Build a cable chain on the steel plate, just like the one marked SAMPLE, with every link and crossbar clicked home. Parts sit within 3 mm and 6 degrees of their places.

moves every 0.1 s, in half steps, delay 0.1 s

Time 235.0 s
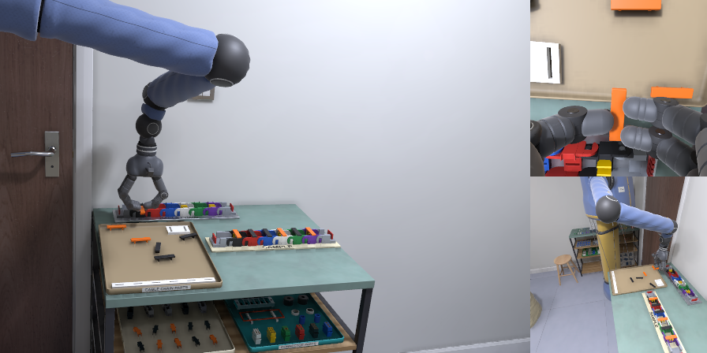C517 R422666678495600499405495468007t500484659i515513660m485513660e480537596

R478498587
R485506557502500499500
R490512533
R494508512
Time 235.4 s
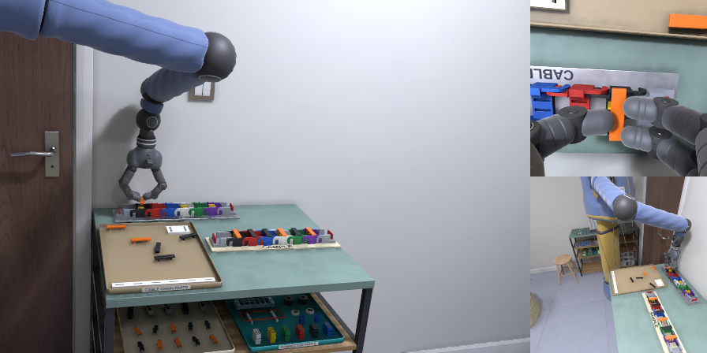C517 R418667697495600499405495469007t500484659i515513660m485513660e472538613

hold
R499498498
R497498500
R497498500503500500500
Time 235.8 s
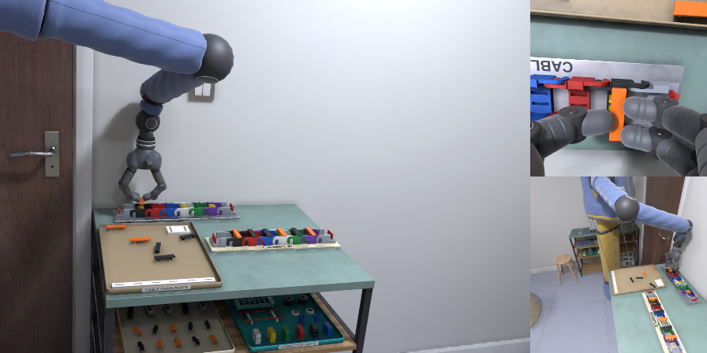C517 R418668699496600499405495468007t500484659i515513660m485513660e471539614

R496504498512500503500
R495510496522500506500
R496510495518500504500
R499506498
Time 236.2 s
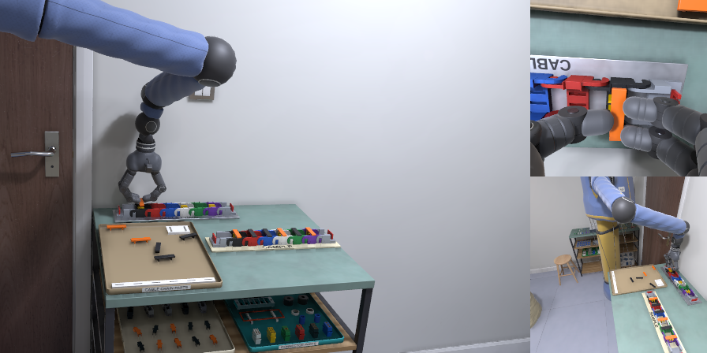C517 R417669699494600506405496468007t500484659i515513660m485513660e474541608

R496504501
R496502498
R498498497
R499498496
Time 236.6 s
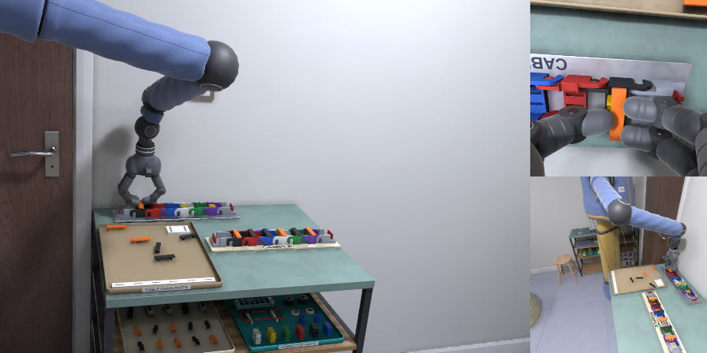C517 R417671699493599510405497468007t500484659i515513660m485513660e475543606

R499500498493500498500
R497502500486500495500
R495504504486500495500t500504498i500496498m500495497
R494504502489500496500
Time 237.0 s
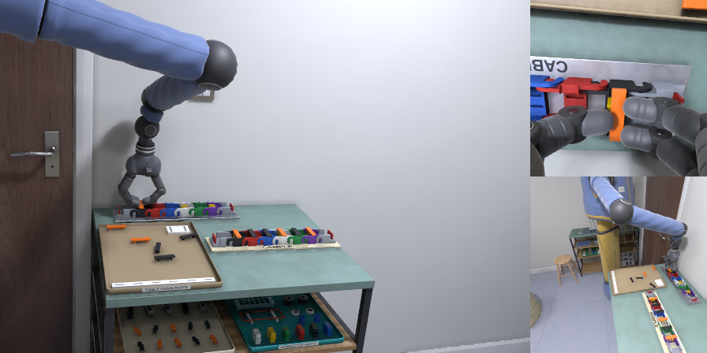C517 R418671699494600506405496468007t500484659i515513660m485513660e473542609

R496504501
R496506501
R497508500
R496510498
